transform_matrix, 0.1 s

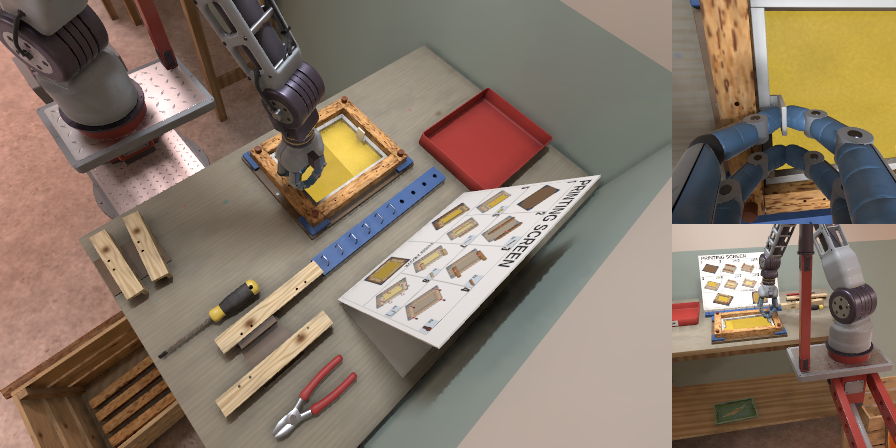R 713 247 873, -1 9 -100, -1 100 9, 0, tips 18 -7 145, 18 6 146, -18 6 145, -18 -3 145. Base. Camera 1036 -15 1505, -27 35 -90, 65 75 10
matrix: -1.000 -0.009 -0.008 0.713 -0.010 0.996 0.093 0.247 0.007 0.093 -0.996 0.873; gripper: 0.000; thumb: 0.018 -0.007 0.145; index: 0.018 0.006 0.146; middle: -0.018 0.006 0.145; ring: -0.018 -0.003 0.145
base: 0.000 0.000 0.000

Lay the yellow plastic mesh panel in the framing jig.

matrix: -1.000 -0.008 -0.005 0.712 -0.008 0.998 0.064 0.247 0.004 0.065 -0.998 0.872; thumb: 0.018 0.022 0.128; index: 0.019 -0.039 0.105; middle: -0.018 -0.036 0.111; ring: -0.018 0.038 0.109
